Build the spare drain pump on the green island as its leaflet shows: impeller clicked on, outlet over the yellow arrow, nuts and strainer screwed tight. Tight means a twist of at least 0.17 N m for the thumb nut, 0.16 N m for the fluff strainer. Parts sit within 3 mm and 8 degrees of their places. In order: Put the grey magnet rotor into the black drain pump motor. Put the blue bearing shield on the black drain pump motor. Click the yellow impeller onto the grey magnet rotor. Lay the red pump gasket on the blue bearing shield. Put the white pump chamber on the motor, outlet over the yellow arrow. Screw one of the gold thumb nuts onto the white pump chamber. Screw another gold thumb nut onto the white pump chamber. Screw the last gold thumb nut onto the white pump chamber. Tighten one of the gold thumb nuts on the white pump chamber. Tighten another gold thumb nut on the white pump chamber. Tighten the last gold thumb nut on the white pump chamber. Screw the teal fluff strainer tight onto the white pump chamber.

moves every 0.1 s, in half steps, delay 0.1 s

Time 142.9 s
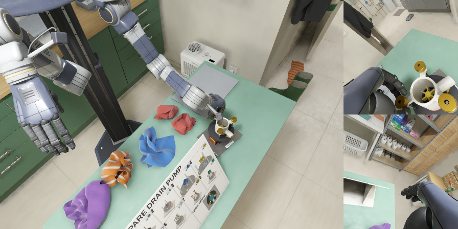C555 R426610321500600500543500410096t515488623i521606624m504606625r487607622l472604602e409626378 L534706389500600500422500438022t515472624i524436625m506434626r490460566l478460559e473675438

hold
Lm501500500
Lt500499500m500499500
L499500498
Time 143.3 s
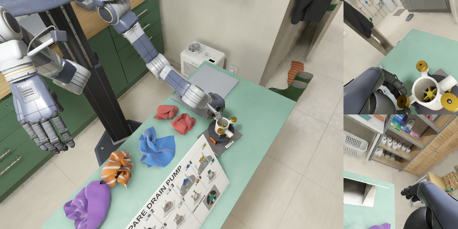C555 R426610321500600500543500410096t515488623i521606624m504606625r487607622l472604602e409626378 L534706390500600500422500438022t515472625i524435625m507436625r490460566l478460559e473675438

L499500498
hold
hold
L497498503t500496500i500503500m500499500
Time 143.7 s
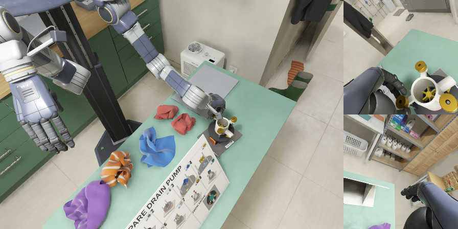C555 R426610321500600500543500410096t515488623i521606624m504606625r487607622l472604602e409626378 L534706389500600500422500438022t515472625i524435625m506435625r490460566l478460559e473675438

L496498506t500499500i500505500
Li500505500
L497498503500502500500
L496498501500516500500t500487496i499504498m500505498r500500499e501504515
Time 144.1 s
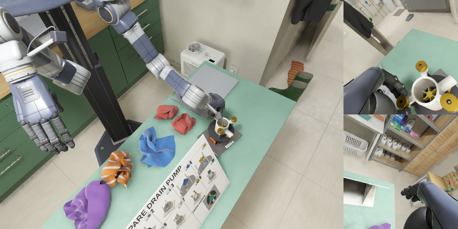C555 R426610321500600500543500410096t515488623i521606624m504606625r487607622l472604602e409626378 L534706390500600500422500438021t516472625i524438626m506434625r490460566l478460559e473675438

L496500501500530500500t502476492i498509496m500510496r500500497l501500498
L495500504500536500500t503469488i498513495m499513495
L497498503500538500500t502471489i498513495m499511496r500500497l501500497
L497498503500538500500t500473489r500500497
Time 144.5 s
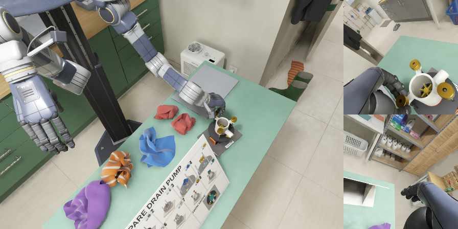C555 R426610321500600500543500410096t515488623i521606624m504606625r487607622l472604602e409626378 L534707389500600500410500457015t518468624i524439625m506437624r490460563l479460557e471677443

L498498505499538498500t498474489i498513495l500500498
L499498504499538498500i498514495r500500497l500500498
L499498503500536500500t495474489l500500498
L498498501500538500500t492474490m501508497r500499497l500499498
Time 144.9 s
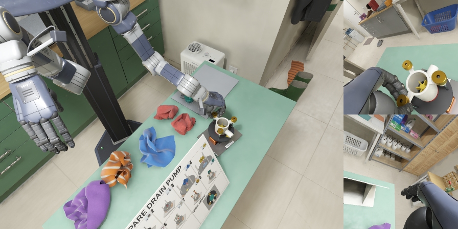C555 R426610321500600500543500410096t515488623i521606624m504606625r487607622l472604602e409626378 L534707390500600500401500484014t523467624i524437625m505439624r490460560l479460555e467680449

L497498499500540500500
L497498499500540500500t487474489i498517494m501505497r500499498l500499498
L497498497498540501500t485473489i499515495l500499498e493502522
L496498495498540501500
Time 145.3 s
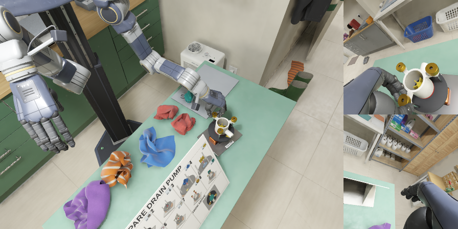C555 R426610321500600500543500410096t515488623i521606624m504606625r487607622l472604602e409626378 L534706391500600501401500512015t524468624i522435626m506441623r490459557l479459552e463682453

L498498494498540501500t486473488i500517494m500503498r499499499
L497500492498540501500
L497500491498542501500m500502500r499499499
L491498486498542501500t511482493i498517494m499505498r500498499
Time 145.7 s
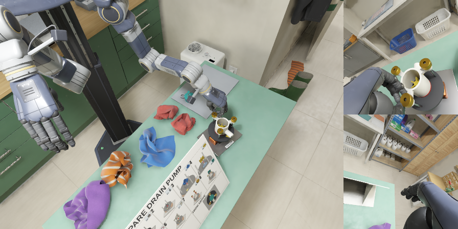C555 R426610322500600500544500410096t515488623i521606624m504606625r487607622l472604602e409626378 L535706392501600501408501539000t506453618i523438625m506442622r490458556l478458551e462682457

L483498489499542503500t510491497
L480496492499540503500i499511496m499509496
L482498496499540503500t507494498i500509497m500510496
L484500497499540503500i499510497
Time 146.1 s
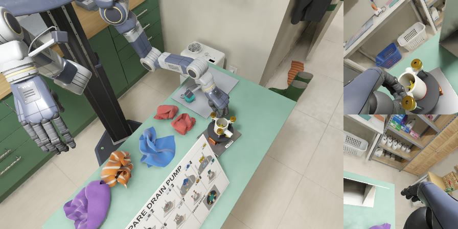C555 R426610321500600500543500410096t515488623i521606624m504606625r487607622l472604602e409626378 L535706390501600501423501564000t511447616i522444624m506440623r490457556l478458551e462682459

L485500499499538503500t507493497i499511496m500511496
L485502499499538503500t506492497i498512496e522490514
L485502499501540502500i498513495m499511495
L483502500501540504500i498513495m499512495
